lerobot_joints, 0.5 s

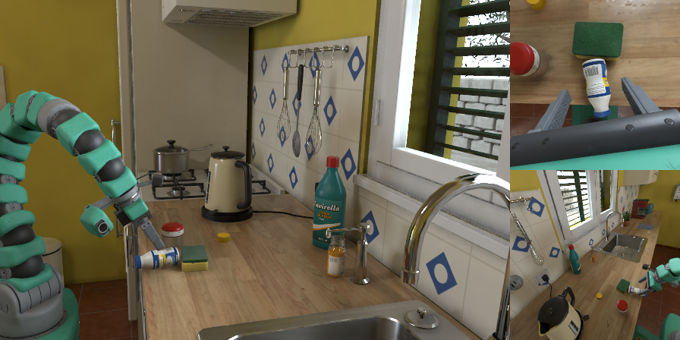R joints 40 -8 -14 33 54 23 102, 349 -96 80, 47 10 -88, 21 -98 0, 79. Torso joints 133. Camera 291 -1172 496, 28 94 -22, 96 -28 3
{"j1.pos": 40.3, "j2.pos": -8.3, "j3.pos": -13.6, "j4.pos": 32.7, "j5.pos": 53.6, "j6.pos": 23.3, "j7.pos": 101.8, "grip.pos": 72, "t1.pos": 133.1}

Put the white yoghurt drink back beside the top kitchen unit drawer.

{"j1.pos": 36.7, "j2.pos": -7.9, "j3.pos": -13.9, "j4.pos": 33.8, "j5.pos": 54.9, "j6.pos": 21.4, "j7.pos": 102.2, "grip.pos": 72, "t1.pos": 133.1}
